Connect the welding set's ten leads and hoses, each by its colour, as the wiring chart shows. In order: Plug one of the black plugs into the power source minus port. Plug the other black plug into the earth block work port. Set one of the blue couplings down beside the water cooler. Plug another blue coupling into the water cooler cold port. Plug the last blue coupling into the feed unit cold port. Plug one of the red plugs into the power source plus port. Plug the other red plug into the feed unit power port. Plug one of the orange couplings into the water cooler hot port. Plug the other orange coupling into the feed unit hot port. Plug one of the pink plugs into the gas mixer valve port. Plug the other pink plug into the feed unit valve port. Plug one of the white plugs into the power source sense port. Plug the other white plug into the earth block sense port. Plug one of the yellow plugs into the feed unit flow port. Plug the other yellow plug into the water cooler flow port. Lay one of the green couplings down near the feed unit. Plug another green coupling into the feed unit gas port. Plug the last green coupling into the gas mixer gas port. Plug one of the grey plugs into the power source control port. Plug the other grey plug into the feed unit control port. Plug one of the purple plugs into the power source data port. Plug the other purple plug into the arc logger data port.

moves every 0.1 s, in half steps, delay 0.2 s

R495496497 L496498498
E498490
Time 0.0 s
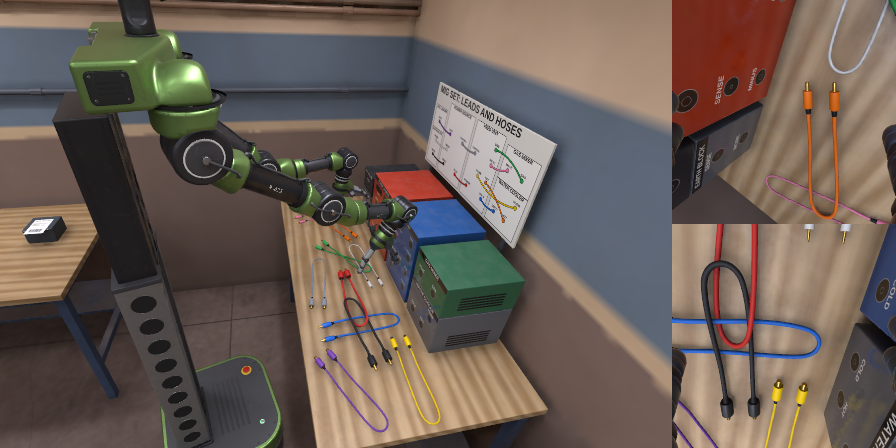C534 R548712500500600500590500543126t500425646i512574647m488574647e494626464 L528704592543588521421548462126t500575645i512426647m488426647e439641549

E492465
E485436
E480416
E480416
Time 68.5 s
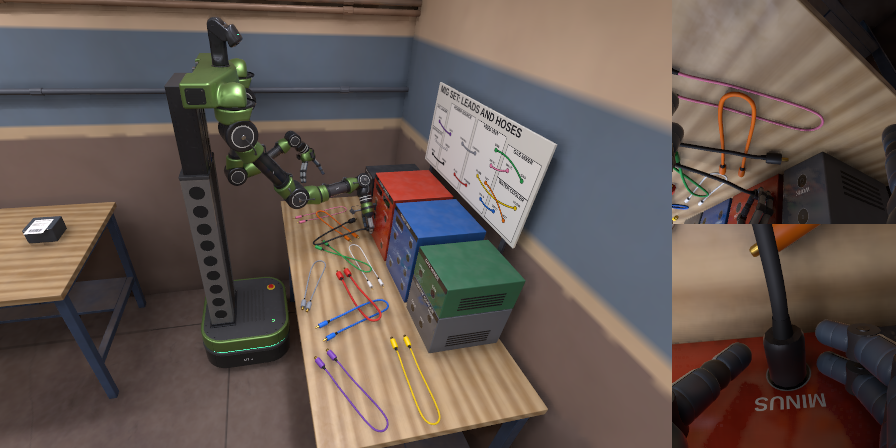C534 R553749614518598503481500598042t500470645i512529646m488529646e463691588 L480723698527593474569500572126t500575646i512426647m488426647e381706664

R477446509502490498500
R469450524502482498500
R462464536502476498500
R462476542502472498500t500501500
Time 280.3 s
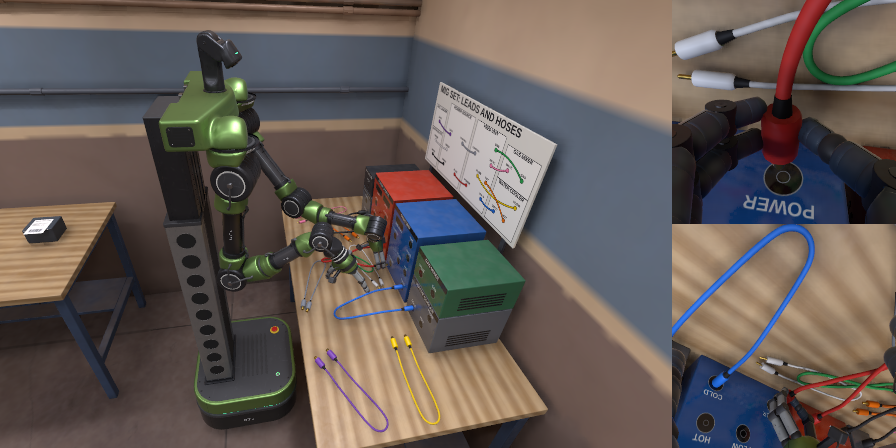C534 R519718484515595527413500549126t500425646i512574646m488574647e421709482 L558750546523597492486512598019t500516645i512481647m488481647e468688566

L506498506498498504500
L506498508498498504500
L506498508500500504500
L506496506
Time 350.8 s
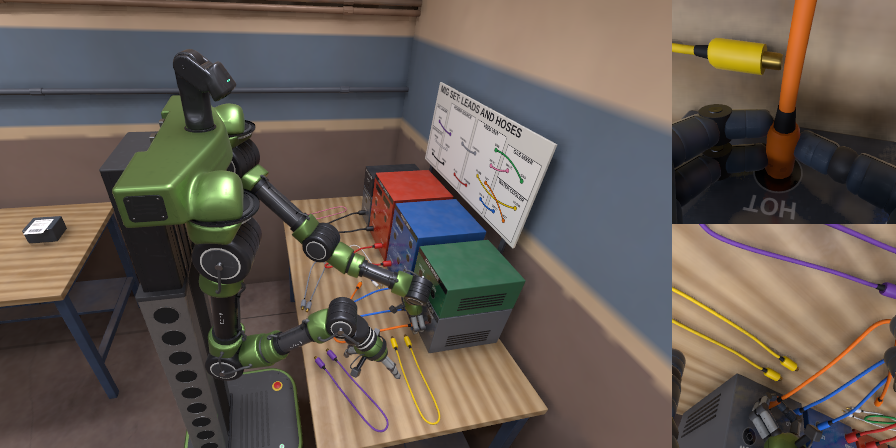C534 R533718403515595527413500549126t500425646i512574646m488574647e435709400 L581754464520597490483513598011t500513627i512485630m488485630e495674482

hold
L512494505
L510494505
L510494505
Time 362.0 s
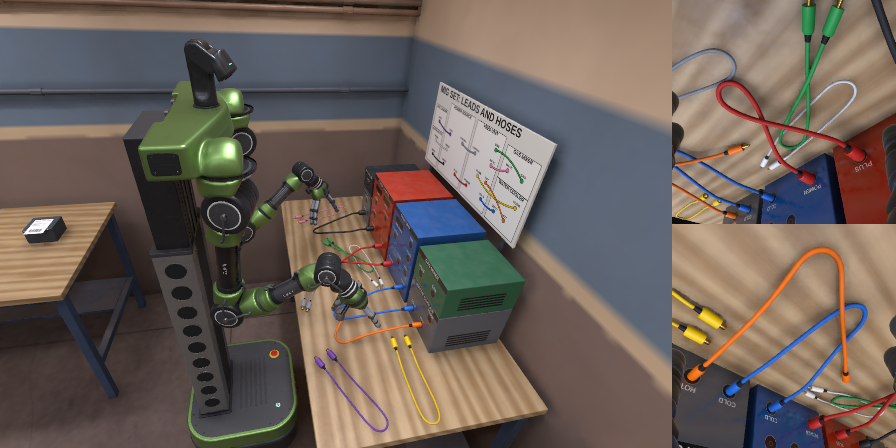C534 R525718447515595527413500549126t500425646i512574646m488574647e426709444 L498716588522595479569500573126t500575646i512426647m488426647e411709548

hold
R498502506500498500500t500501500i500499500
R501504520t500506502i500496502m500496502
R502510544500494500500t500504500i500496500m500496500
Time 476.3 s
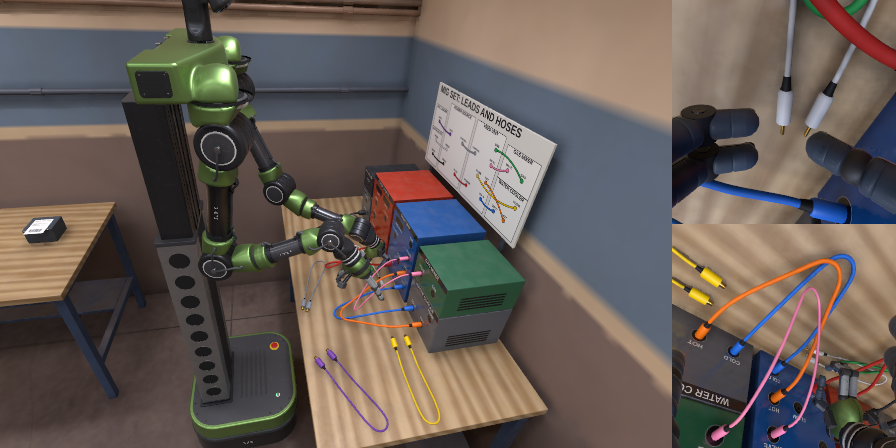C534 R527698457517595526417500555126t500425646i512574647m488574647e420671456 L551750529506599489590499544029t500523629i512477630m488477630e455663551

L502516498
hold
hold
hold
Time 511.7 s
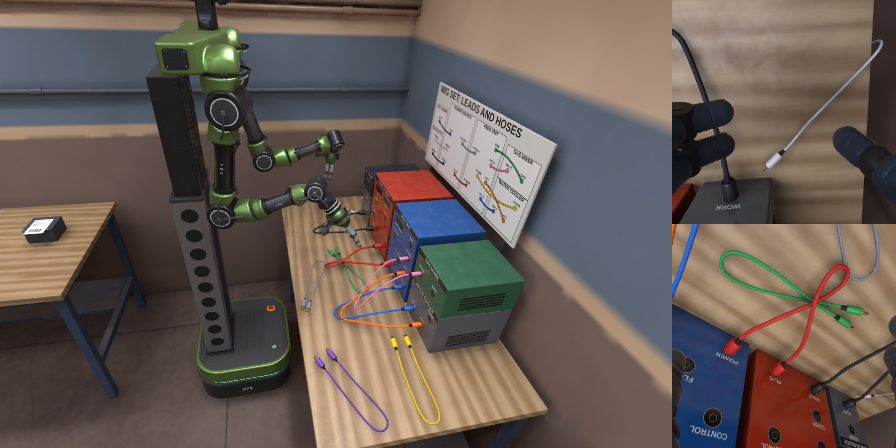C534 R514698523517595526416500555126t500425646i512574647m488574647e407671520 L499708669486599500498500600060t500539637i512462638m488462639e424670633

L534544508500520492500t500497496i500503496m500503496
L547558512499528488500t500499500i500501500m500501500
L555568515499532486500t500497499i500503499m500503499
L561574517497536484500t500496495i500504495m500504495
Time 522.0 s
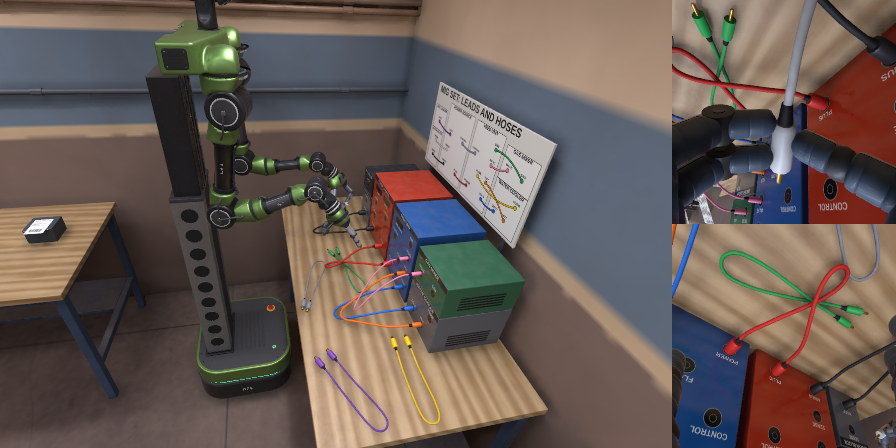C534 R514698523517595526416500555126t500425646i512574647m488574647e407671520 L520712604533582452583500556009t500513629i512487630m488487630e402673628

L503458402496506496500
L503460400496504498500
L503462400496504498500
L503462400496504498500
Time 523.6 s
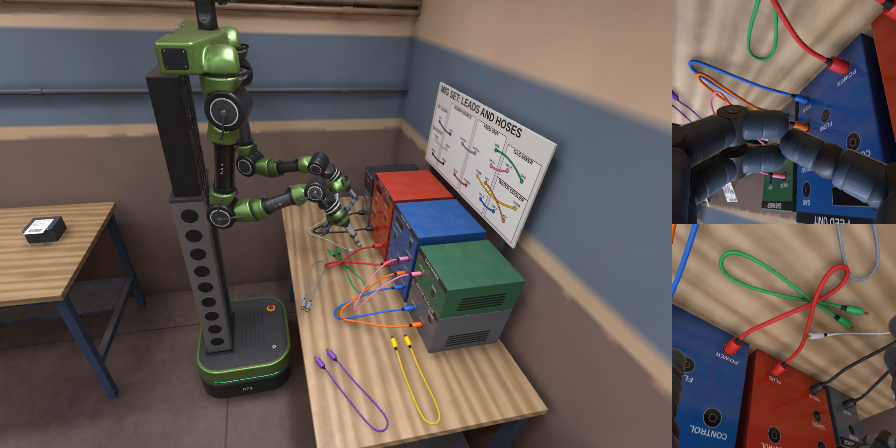C534 R514698523517595526416500555126t500425646i512574647m488574647e407671520 L522699571532579447585500552000t500506629i512494630m488494630e411672624

L504536506512494507500t500501500i500499500m500499500
L508554510519492511500t500506501i500495501m500496501
L511570512525490515500t500510501i500491501m500492501
L513582511529490519500t500507501i500494501m500495501
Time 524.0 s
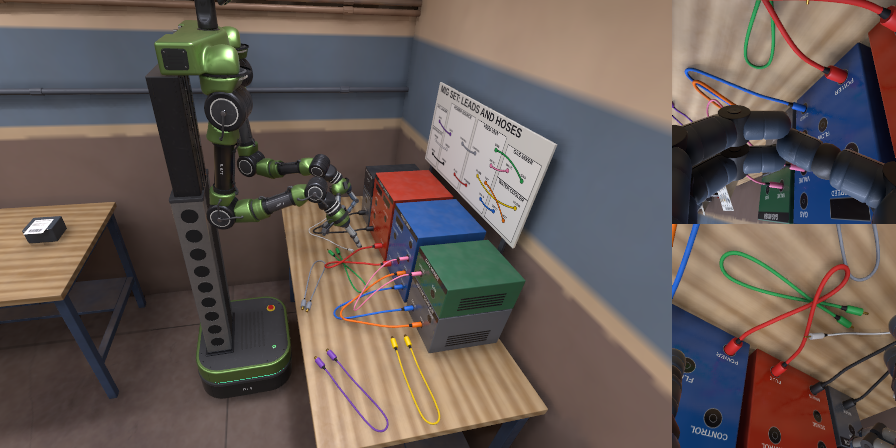C534 R514698523517595526416500555126t500425646i512574647m488574647e407671520 L523704571530582452584500554000t500506628i512494630m488494630e413672623

L517588511531488521500t500509501i500492500m500491500
L517592513531488523500t500505500i500496500m500495500
L519596513531488521500t500507500i500493500m500493500
L519598513529488521500t500504500
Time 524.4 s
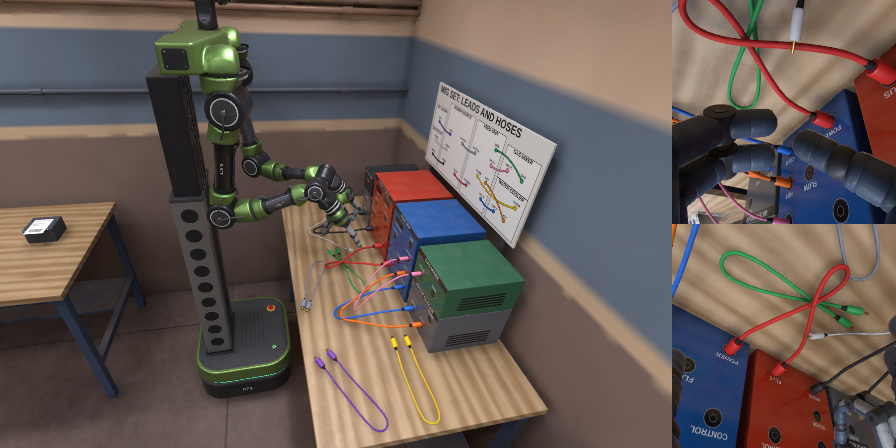C534 R514698523517595526416500555126t500425646i512574647m488574647e407671520 L526718574523592468581500559014t500516630i512485631m488485631e421670619

L519600511525490519500t500504500i500495500m500495500
L516600509521490517500t500503500
L514594507519492513500
L512582505515494511500
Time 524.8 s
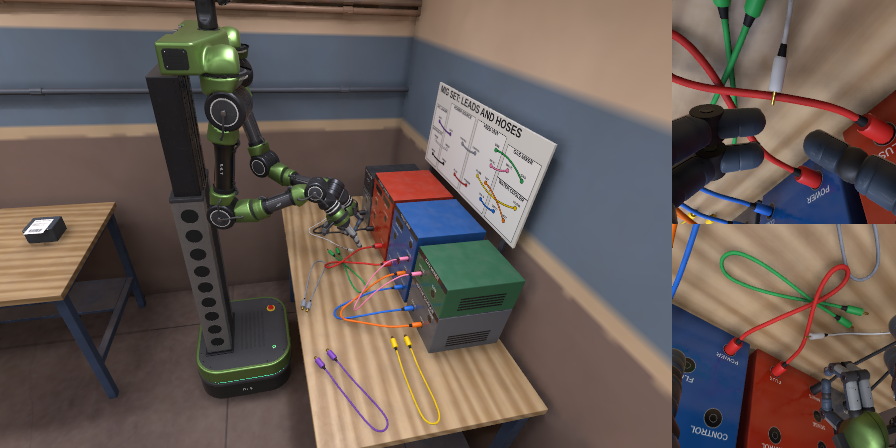C534 R514698523517595526416500555126t500425646i512574647m488574647e407671520 L529735576514598483577500564024t500521630i512480631m488480631e432666613

L508560506510496508500
L504540504506498506500
hold
L498508502
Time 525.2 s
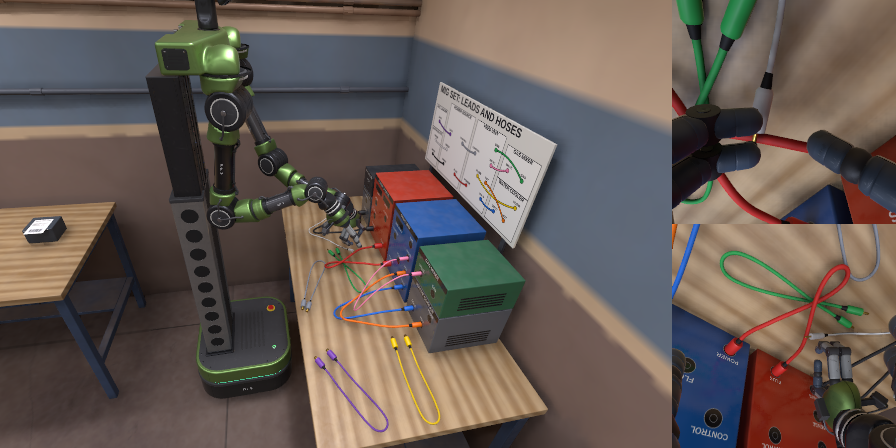C534 R514698523517595526416500555126t500425646i512574647m488574647e407671520 L531746576509599490575500566026t500522630i512479631m488479631e440662608

hold
hold
hold
hold
hold
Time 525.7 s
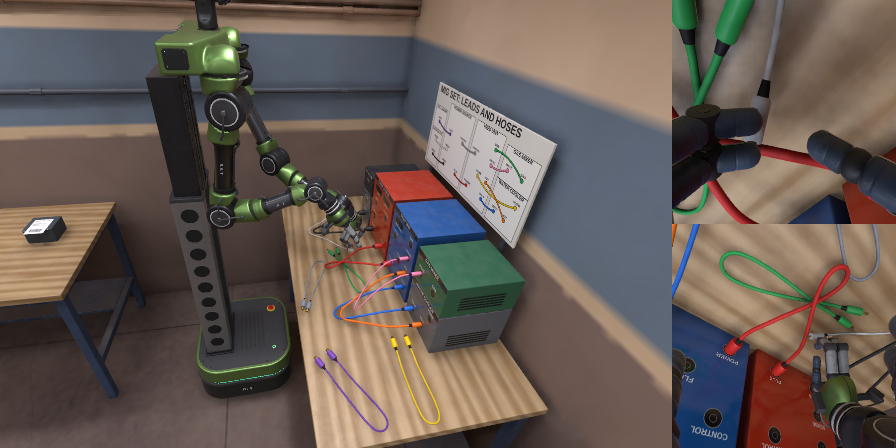C534 R514698523517595526416500555126t500425646i512574647m488574647e407671520 L531747577508599490575500566026t500522630i512479631m488479631e441661607

L498500500498500498500
L496500500496502496500
L496502500496502494500
L494502500494502494500
L494502502492502492500i500499500
L494502500490504492500
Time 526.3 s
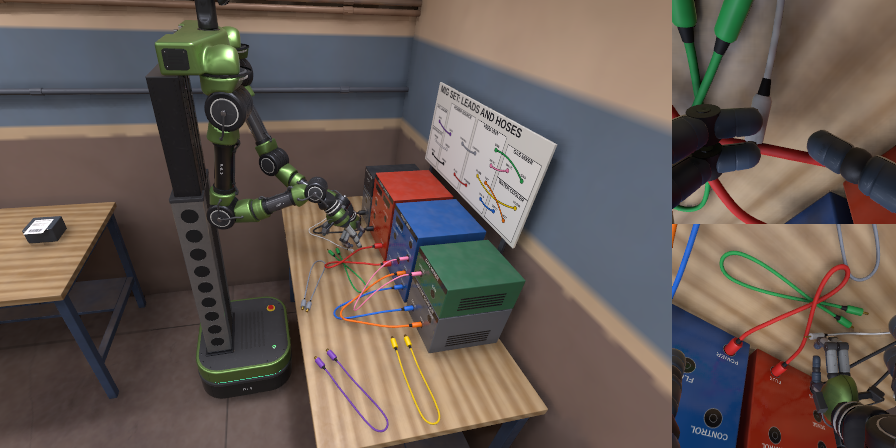C534 R514698523517595526416500555126t500425646i512574647m488574647e407671520 L531748576510599488576500565026t500522630i512479631m488479631e440662608

L494502500490504490500
L492502500490504492500
L492502500490504492500
L494502500492504492500
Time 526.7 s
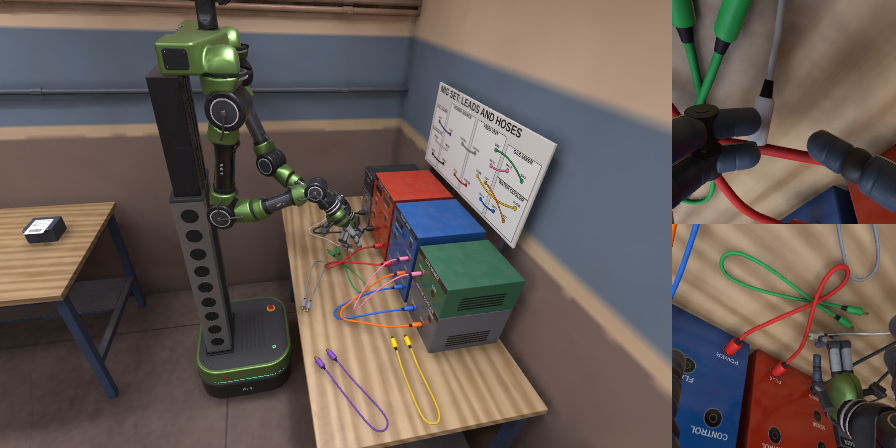C534 R514698523517595526416500555126t500425646i512574647m488574647e407671520 L530748576514597483577500564026t500522630i512479631m488479631e436665611

L494504500492504492500
L494502500490504490500
L492502500490502492500
L492502500490502492500
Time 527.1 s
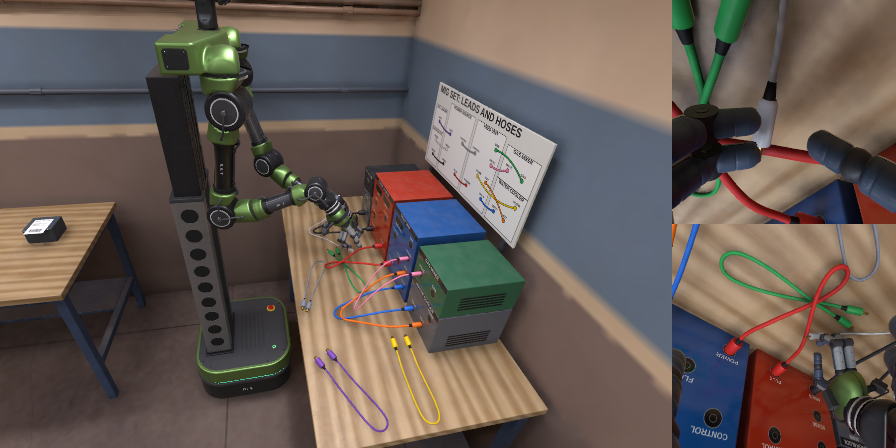C534 R514698523517595526416500555126t500425646i512574647m488574647e407671520 L530749576518596477578500562026t500522630i512479631m488479631e433666613

L494502498490504492500m500499500
L494502498490504492500
L494502500490504492500
L494502500490504492500
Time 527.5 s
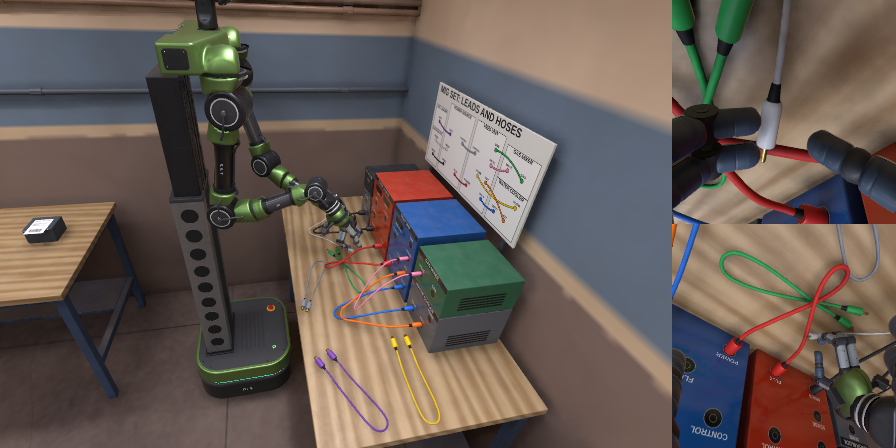C534 R514698523517595526416500555126t500425646i512574647m488574647e407671520 L529750575521594472580500561027t500522630i512479631m488479631e430668615

L494502500490504492500
L494502500490504492500
L494502500490502490500
L494504500490502492500
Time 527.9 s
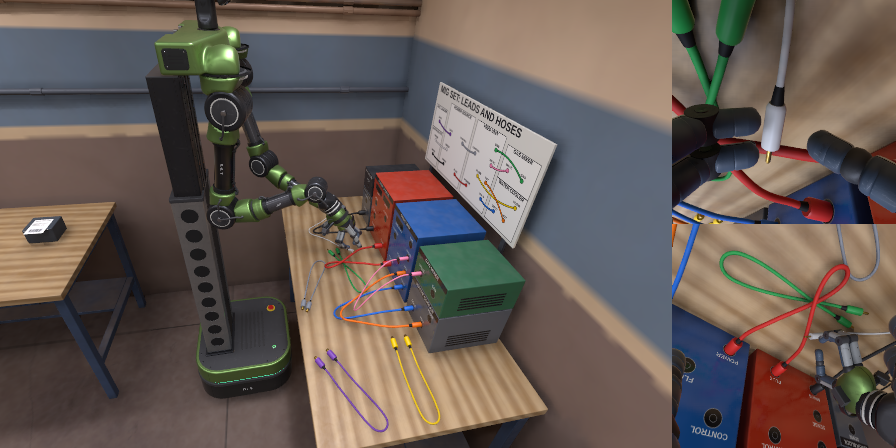C534 R514698523517595526416500555126t500425646i512574647m488574647e407671520 L528750575524591466581500559027t500522630i512479631m488478631e427669617

L492504500490504492500
L494502498490504492500
L494502498490504492500t500501500
L494502500490504492500
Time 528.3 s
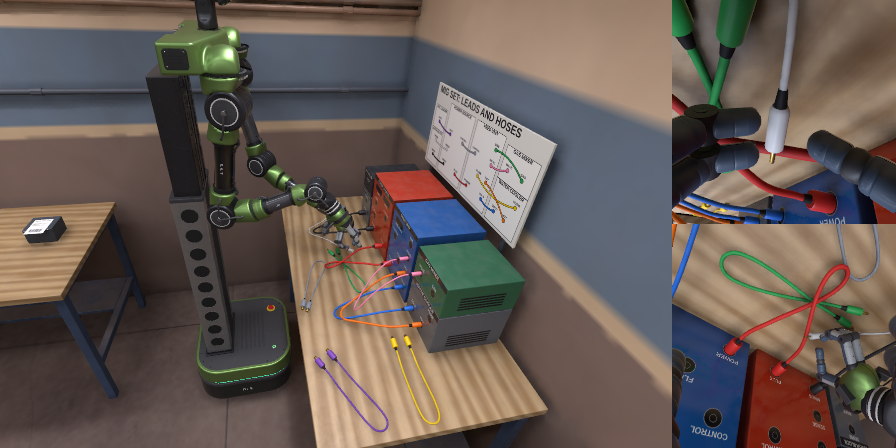C534 R514698523517595526416500555126t500425646i512574647m488574647e407671520 L528751575527588461582500557027t500522630i512479631m488478631e424669618

L494502500490504492500
L496502500492504492500
L496502498492502494500
L496502500494502496500
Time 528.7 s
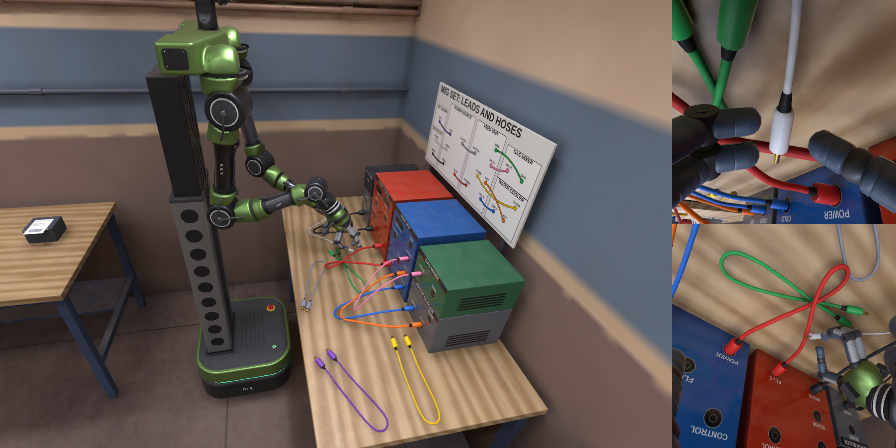C534 R514698523517595526416500555126t500425646i512574647m488574647e407671520 L527751574530584455583500556028t500523630i512479631m488478631e422670620

hold
L498500500498500498500
L498498500498500498500
hold
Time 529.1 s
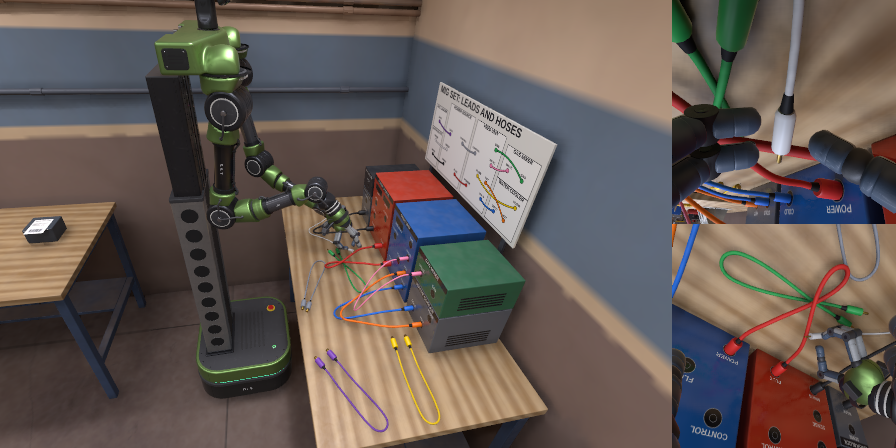C534 R514698523517595526416500555126t500425646i512574647m488574647e407671520 L527751574531583453584500555028t500523630i512479631m488478631e422670620

hold
hold
L500504498502500500500
L502510496504502502500t500499500
L504512494506502504500
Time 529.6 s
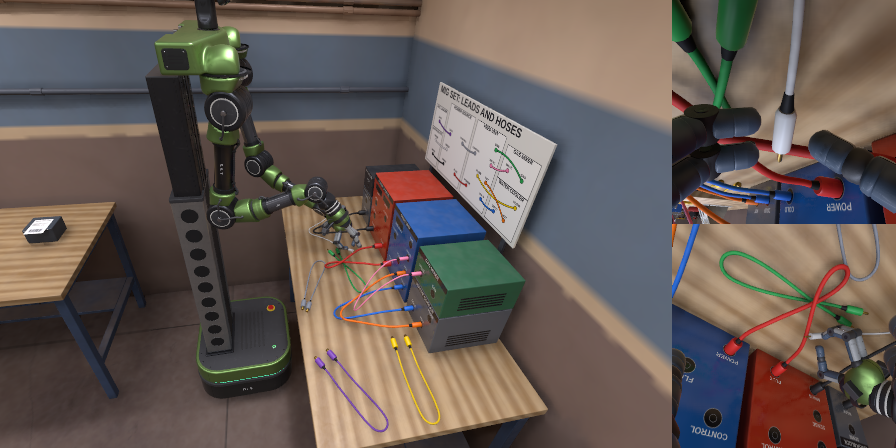C534 R514698523517595526416500555126t500425646i512574647m488574647e407671520 L527751574531582453584500555028t500523630i512479631m488478631e422670620

L504514492
L504512492504502504500
L502514494504502504500m500501500
L504510494
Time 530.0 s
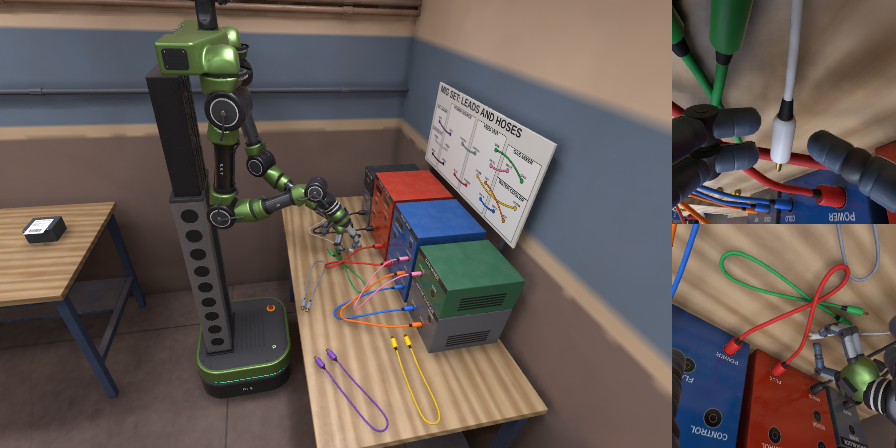C534 R514698523517595526416500555126t500425646i512574647m488574647e407671520 L528754573529584455584500554027t500522630i512479631m488478631e425669618

L502508496504500502500
hold
hold
hold
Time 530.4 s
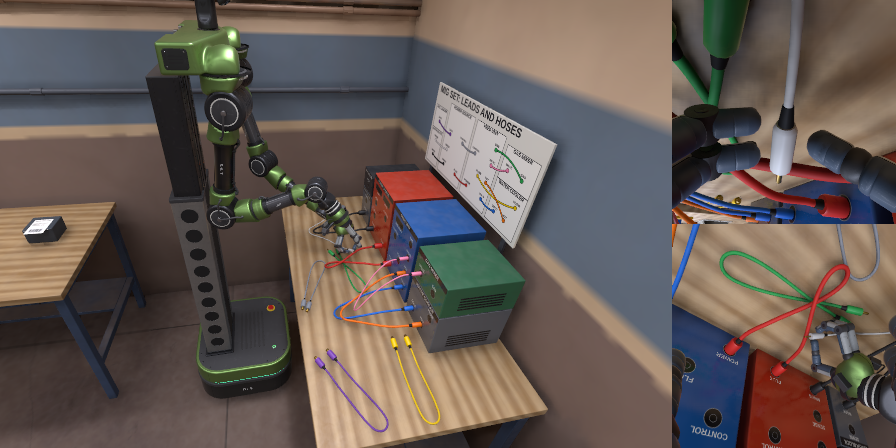C534 R514698523517595526416500555126t500425646i512574647m488574647e407671520 L528756572528586456584500554026t500522630i512479631m488479631e427669617

L500498500
Lt500496500i500505500m500504500
Lt500495500m500505500
Lt500495500i500505500m500505500
Lt500495500i500506500m500505500
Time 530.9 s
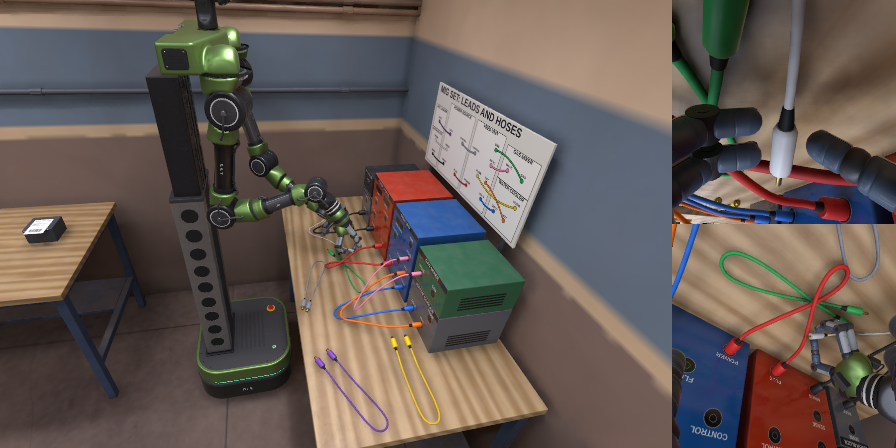C534 R514698523517595526416500555126t500425646i512574647m488574647e407671520 L529756572528586457584500554021t500520630i512481631m488482631e427668617

Lt500495500i500505500m500505500
Lt500495500i500505500m500505500
Lt500497500i500506500m500505500
Lt500499499i500502499m500501499
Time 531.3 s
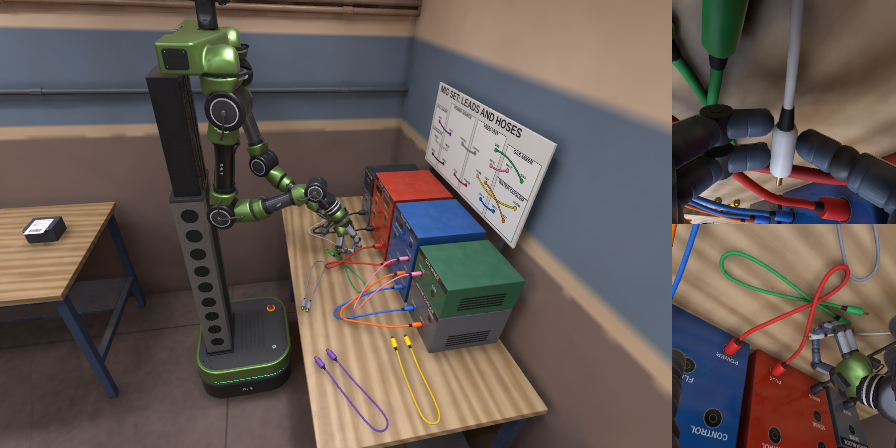C534 R514698523517595526416500555126t500425646i512574647m488574647e407671520 L529756572528586457584500554011t500515630i512487631m488486631e427668617

Lt500496497i500503498m500503498
Lt500493495i500504496m500504496
hold
Lm500505498
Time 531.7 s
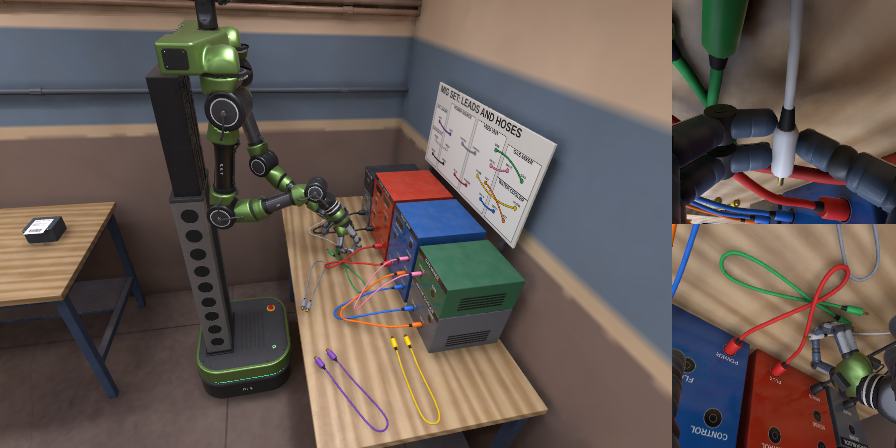C534 R514698523517595526416500555126t500425646i512574647m488574647e407671520 L529756572528586457584500554010t500514629i512488631m488487631e427668617

Li500505498m500505498
Lt500495498
hold
hold
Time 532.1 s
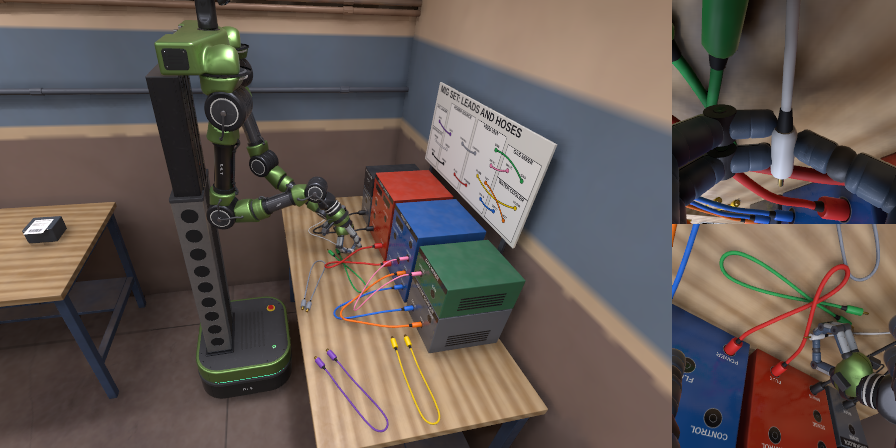C534 R514698523517595526416500555126t500425646i512574647m488574647e407671520 L529756572528586457584500554009t500513628i512488630m488487630e427668617

L498494502502498500500
L498488506502496502500
L501476512504490504500
L503464518506484504500
